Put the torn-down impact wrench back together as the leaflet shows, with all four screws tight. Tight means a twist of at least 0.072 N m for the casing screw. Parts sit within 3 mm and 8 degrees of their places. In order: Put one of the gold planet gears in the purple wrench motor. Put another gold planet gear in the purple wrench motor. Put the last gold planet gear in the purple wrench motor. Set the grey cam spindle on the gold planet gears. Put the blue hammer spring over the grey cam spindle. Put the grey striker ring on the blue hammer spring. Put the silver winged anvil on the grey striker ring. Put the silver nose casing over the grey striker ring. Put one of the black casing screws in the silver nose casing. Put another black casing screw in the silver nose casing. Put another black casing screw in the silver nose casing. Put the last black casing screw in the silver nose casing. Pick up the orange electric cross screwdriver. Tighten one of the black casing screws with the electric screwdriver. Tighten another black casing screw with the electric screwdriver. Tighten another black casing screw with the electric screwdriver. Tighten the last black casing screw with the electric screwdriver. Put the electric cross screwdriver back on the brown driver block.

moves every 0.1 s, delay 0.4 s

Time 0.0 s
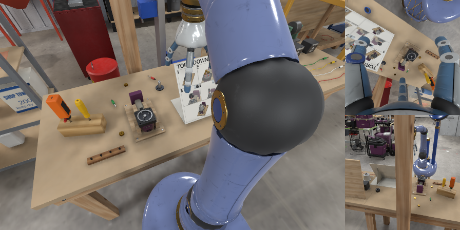C550 R516576357499600501409499459142t500418647i571541647m429541647e523531278

hold
R500497500
R500490500e500491500
R500482500e500482500
R500476500e500477500
R500474500e500478501
R500476500e500479501
R500480500e500479500
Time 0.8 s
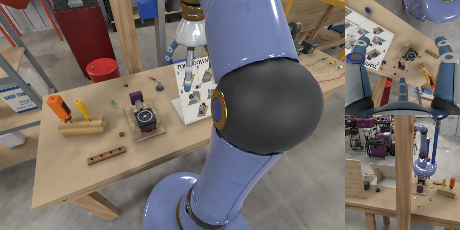C550 R516575357499600501409499459142t500418647i571541647m429541647e523533278

R500486500e500479498
hold
hold
hold
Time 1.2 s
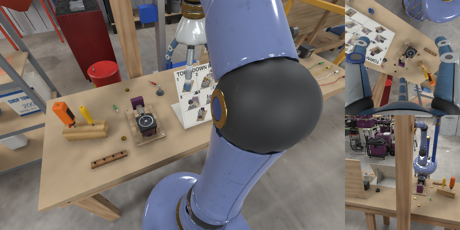C550 R516574357499600501409499459142t500418647i571541647m429541647e523532279

hold
hold
B501500500
B507503500
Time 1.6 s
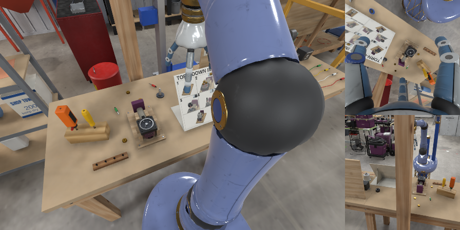C550 R516576357498600501409499459142t500418647i571541647m429541647e523531278

B516506500
B526510500
B533513500
B538515501
B540515501
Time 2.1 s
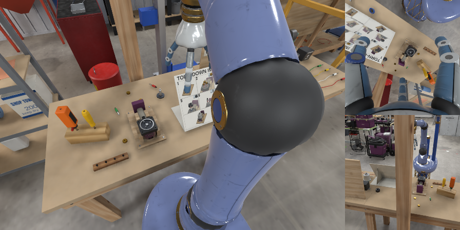C550 R516576357498600501409499459142t500418647i571541647m429541647e523531278

B539515500
B536514500
B530512500
B521508500
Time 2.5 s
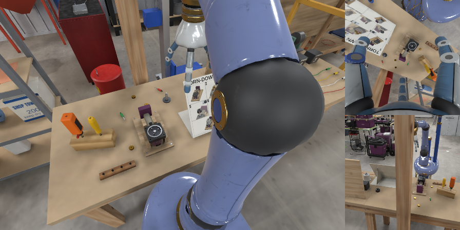C550 R516576357498600501409499459142t500418647i571541647m429541647e525531277

B511504500
hold
hold
hold
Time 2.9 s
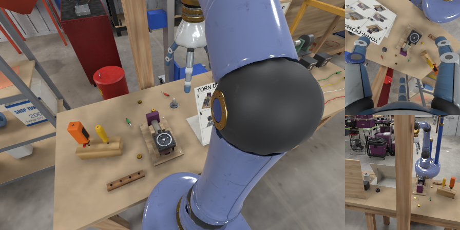C550 R516576357499600501409499459142t500418647i571541647m429541647e524531277

hold
R495507510
R490515520t500503500i498499500m502499500
R485523532t500508500i493496500m507496500
R483529539t500512500i490494500m510494500
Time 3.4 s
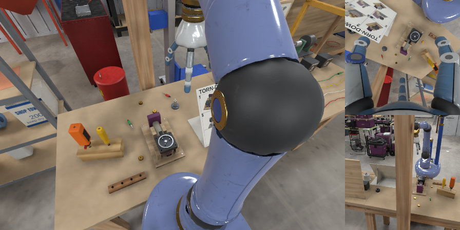C550 R516576357499600501409499459142t500418647i571541647m429541647e523531278

R480532544t500511500i490495500m509495500
R478534547t500508500i491495500m509495500
R477535549t500506500i491495500m509495500
R478536548t500505500i491494500m509495500
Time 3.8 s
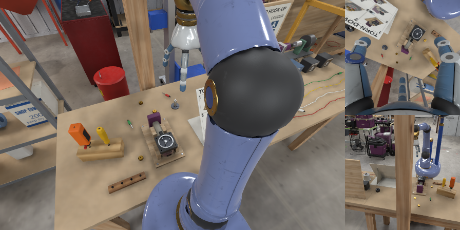C550 R512581364499600501409499459141t500422647i568539647m432539647e521532285

R478539546t500505500i491495500m509495500
R478543543t500506500i491495500m509495500
R479547538t500507500i490495500m509495500
R479551533t500508500i490494500m510494500
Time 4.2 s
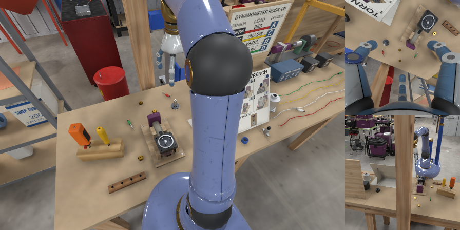C550 R503595383499600500409499459114t500434647i556533647m444532647e516538305

R479553530t500508500i490494500m510494500
R478553527501499500500t500508500i490494500m510494500
R479555522t500508500i489494500m511494500
R481557514t500509500i489494500m511494500
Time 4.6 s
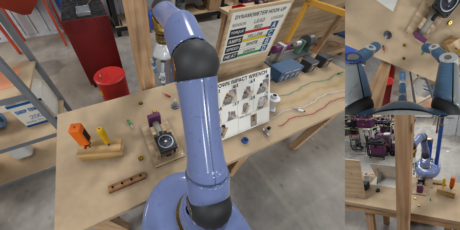C550 R494613401499600500409499459093t500441647i545526647m454527647e511549323

R484558501502500501500t500512500i489494500m511494500
R487557490t500512500i495497500m505497500
R489553487t500513499i496497499m505497499
R490548489t500510499m502499499
